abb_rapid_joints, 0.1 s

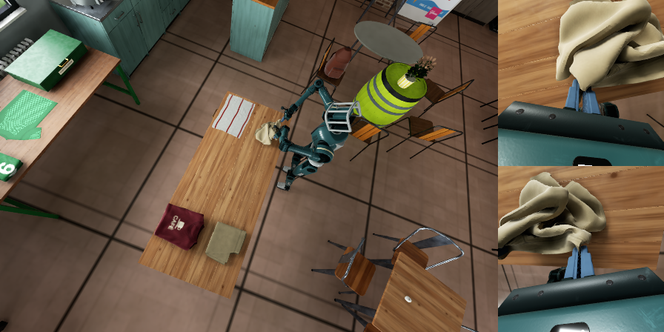R joints 95 51 -123 115 -110 48 -119, 428 -189 943, 21 18 -96, 19 -97 -14, 3. L joints 93 12 -122 101 71 -58 72, 429 16 926, 23 -3 -97, -41 -91 -7, 8. Torso joints 504. Base. Camera 555 1141 2724, 0 -37 -93, -92 -37 15
T_ROB_R: MoveAbsJ [94.8,51.1,-123.0,115.3,-110.0,47.9,-118.7], vmax, fine, tool0;
T_ROB_R: g_MoveTo 2.9;
T_ROB_L: MoveAbsJ [93.1,12.0,-121.9,100.9,71.3,-57.9,72.3], vmax, fine, tool0;
T_ROB_L: g_MoveTo 8.3;
Set_torso [504.1];
Set_base [0.0,0.0,0.0];

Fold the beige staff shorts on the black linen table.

T_ROB_R: MoveAbsJ [98.3,50.9,-122.0,118.0,-109.8,52.5,-116.8], vmax, fine, tool0;
T_ROB_R: g_MoveTo 2.4;
T_ROB_L: MoveAbsJ [97.8,13.6,-122.0,104.7,73.2,-59.0,71.6], vmax, fine, tool0;
T_ROB_L: g_MoveTo 4.9;
Set_torso [502.7];
Set_base [-0.2,-0.1,0.0];
